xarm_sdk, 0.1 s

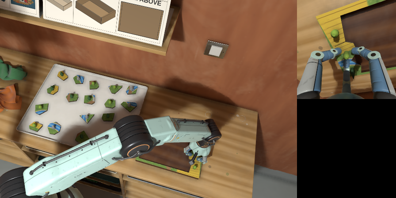R 390 -524 37, 0 0 -100, 72 69 0, 30, tips 0 -23 146, 20 12 146, -20 12 146. Base. Camera -83 -381 1200, 51 10 -85, 27 -96 4
arm.set_servo_cartesian([390.5, -524.2, 36.9, 179.8, -0.2, 133.9])
arm.set_gripper_position(181)
arm.move_thumb(0.0, -23.1, 145.8)
arm.move_index(20.4, 11.6, 146.3)
arm.move_middle(-19.7, 11.5, 146.1)
base.move(0.0, 0.0, 0.0)

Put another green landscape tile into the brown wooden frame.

arm.set_servo_cartesian([390.5, -524.2, 49.9, 179.8, -0.2, 133.9])
arm.set_gripper_position(183)
arm.move_thumb(0.0, -23.0, 146.8)
arm.move_index(20.6, 12.0, 146.3)
arm.move_middle(-19.7, 11.6, 146.1)
base.move(-0.1, 0.0, 0.0)
